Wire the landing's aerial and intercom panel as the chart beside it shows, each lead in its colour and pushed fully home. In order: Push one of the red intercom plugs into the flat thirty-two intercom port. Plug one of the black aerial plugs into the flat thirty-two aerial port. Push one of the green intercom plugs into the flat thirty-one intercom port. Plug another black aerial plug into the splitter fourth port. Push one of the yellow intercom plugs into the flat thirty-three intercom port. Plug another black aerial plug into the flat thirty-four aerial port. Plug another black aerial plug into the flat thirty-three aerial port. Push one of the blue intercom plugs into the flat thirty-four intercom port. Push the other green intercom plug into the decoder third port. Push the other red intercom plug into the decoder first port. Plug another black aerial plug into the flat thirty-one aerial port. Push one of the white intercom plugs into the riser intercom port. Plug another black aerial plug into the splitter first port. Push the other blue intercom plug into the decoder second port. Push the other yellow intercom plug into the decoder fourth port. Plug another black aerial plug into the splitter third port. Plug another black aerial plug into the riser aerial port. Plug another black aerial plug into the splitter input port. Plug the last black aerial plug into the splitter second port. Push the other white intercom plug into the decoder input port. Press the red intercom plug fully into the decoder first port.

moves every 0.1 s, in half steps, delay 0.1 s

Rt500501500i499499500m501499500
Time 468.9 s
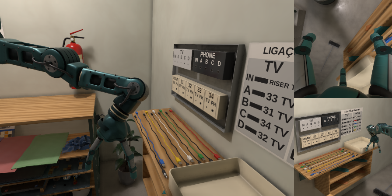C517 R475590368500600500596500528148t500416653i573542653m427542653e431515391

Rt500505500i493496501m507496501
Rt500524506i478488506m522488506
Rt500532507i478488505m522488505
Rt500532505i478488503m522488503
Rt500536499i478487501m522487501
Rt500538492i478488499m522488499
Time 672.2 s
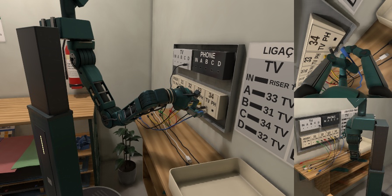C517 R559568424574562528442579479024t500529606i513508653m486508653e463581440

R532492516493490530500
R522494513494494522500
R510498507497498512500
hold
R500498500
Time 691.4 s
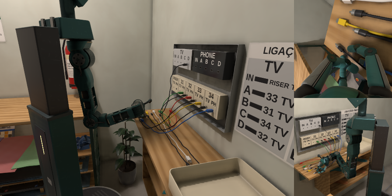C517 R487619530499572570502570428030t500529606i517510650m483510650e424605478

R501504504i496498502
R503486508500498497500i501500502m500500498
R512468513498498491500i506504501m499500500
R538464524493504488500m499500502
R562474536490512487500i503502500m499500504
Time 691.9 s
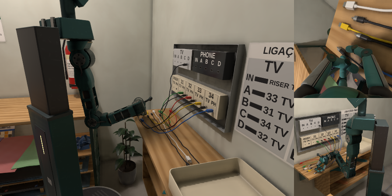C517 R491614533503573568505568426029t500529607i517510652m483510648e427604478

R578494551494520492500
R581508562502524499500i499499500m500500502
R582508566511522504500
R583500560516518505500m500500501
R585498536513506508500
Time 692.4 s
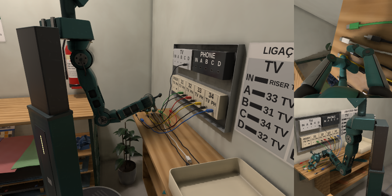C517 R512614548515571568493570429030t500529606i517510652m482510652e440602482

R580500510506496508500
R564500485499490508500
R541500474496488508500
R520500480
R506500491498498501500
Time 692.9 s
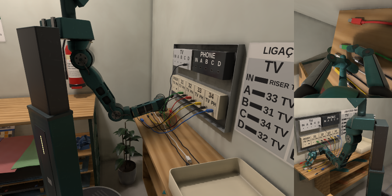C517 R526614546505571570493570429030t500529607i517510652m483510652e457595484

R499500498
hold
hold
hold
hold
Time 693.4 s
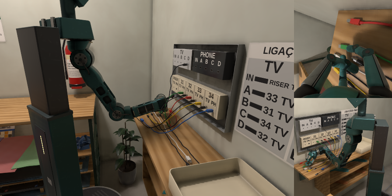C517 R526614546505572569493570429030t500529607i517510652m483510652e458595483

hold
hold
hold
hold
Ri505503500m495503500
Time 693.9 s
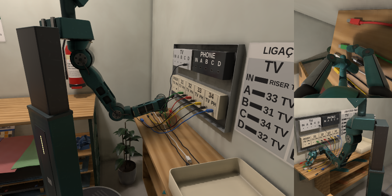C517 R526614546505572569493570429030t500529606i517510652m483510652e458595483

hold
Rm496502500
hold
hold
hold
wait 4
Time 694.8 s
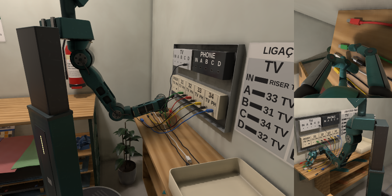C517 R526614546505572569493570429037t500529606i522513652m478513652e458595483

R501498514499502498500
R502500526499504498500
R500510527
R501520522500502497500
R503526510
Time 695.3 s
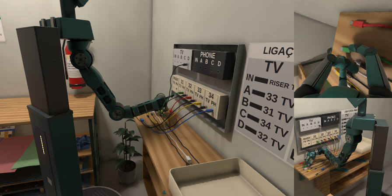C517 R527615550507572569492569428037t500529606i522513652m478513652e457595485

R501526504
R500516500
Ri500500501
Ri501501502m497502502
Ri502501503m495503503
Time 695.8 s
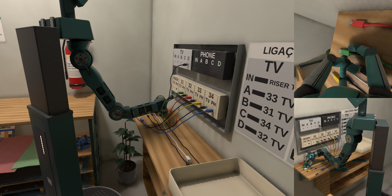C517 R527618551508572569493570429035t500529607i521512652m480512652e457595486

Ri504502503m494504503
Ri493496502m507496502
Ri489493499m510494500
Ri488493498m510494500
Ri485491494m513493497
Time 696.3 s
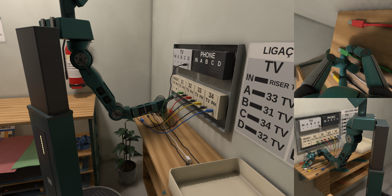C517 R527618551508572569493570429025t500529607i514508654m486508653e457595485

R500508500498500501500i483490491m515491494
Ri482490489m515491492
R501508502m514492492
hold
hold
hold
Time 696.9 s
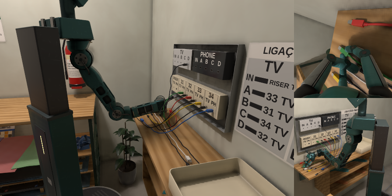C517 R527618551508572569492570429023t500529606i513508653m487507654e457595486

R500496500
R499484498
R493468498
R484460495
R470462493
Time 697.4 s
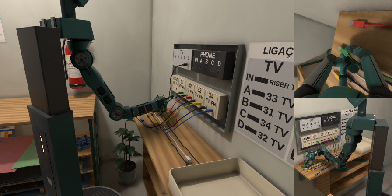C517 R526614551508572569492569428023t500529606i512507653m486508654e456596485

R464470492
R476484495
hold
R500500500
hold
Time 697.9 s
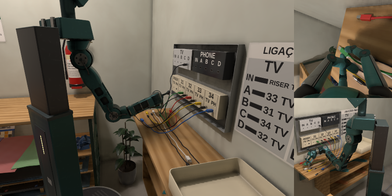C517 R520609549508572569492569428023t500529607i512507653m486508654e452597484

hold
R482494493500502503500
R466486485501506504500
R464478472501514504500
R470472463498522501500
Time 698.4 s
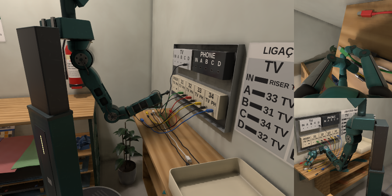C517 R516607547509572569489569429023t500529606i512507653m486508654e447600483

R477470462498524501500
R484476469500522500500
R492486483500514500500
R498496494
hold
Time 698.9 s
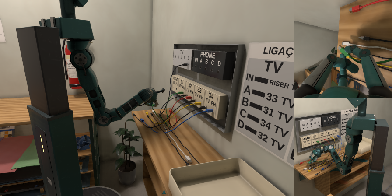C517 R512601540520573566476569431023t500529606i512507653m486508654e438602481

hold
hold
hold
Re497494500
R500502500
Re492484499
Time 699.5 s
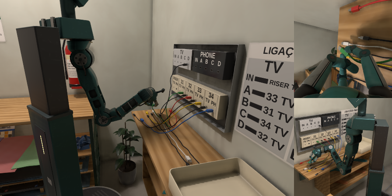C517 R512601540520573566476569431023t500529607i512507653m486508654e438601481

Re489480498
Re489476498
Re489476498
Re489470498
Re488466497
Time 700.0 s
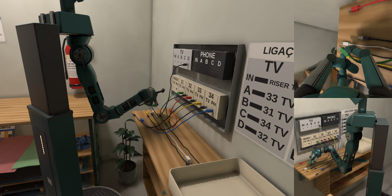C517 R512602540520573566476569431023t500529606i512507653m486508654e435595480

Re488464497
Re489462498
Re489460498
Re489460498
Re492460499
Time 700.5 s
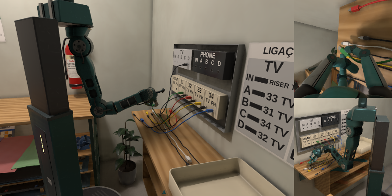C517 R512602540520573566476569431023t500529606i512507653m486508654e432585480

Re494460499
Re494460499
Re494460499
Re497458500
Re497458500
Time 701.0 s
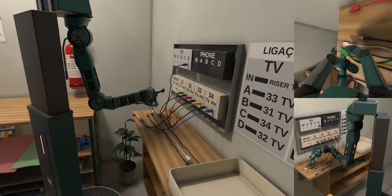C517 R512602540520573566476569431023t500529607i512507653m486508654e431574480

Re500458500
Re501458502
Re503458500
Re504458502
Re506458501
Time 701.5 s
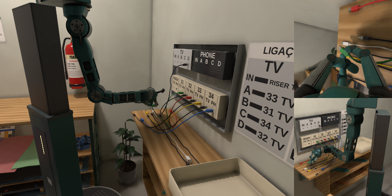C517 R512602540520573566476569431023t500529606i512507653m486508654e432563480

R500498500e506464501
Re506472501
Re503480500
R500498500
Re503490500
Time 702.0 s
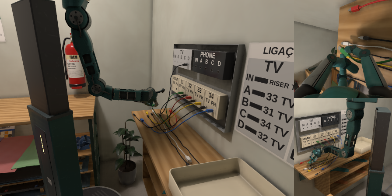C517 R512602540520573566476569431023t500529607i512507653m486508654e433556480

hold
hold
hold
hold
hold
R507484480496498495500
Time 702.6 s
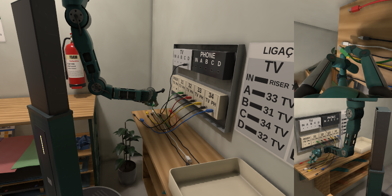C517 R512602540520573566476569431023t500529607i512507653m486508654e433555480

R515466456494496489500
R522450436492496486500
R524438425490496483500
R520430417487496482500
R512428413484496485500
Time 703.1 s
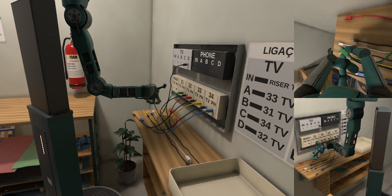C517 R517590525526574561486566426023t500529606i512507653m486508654e433555477

R509426408483498488500
R509426406484500489500
R504426405485504494500
R496426405486508498500
R496422405487514500500
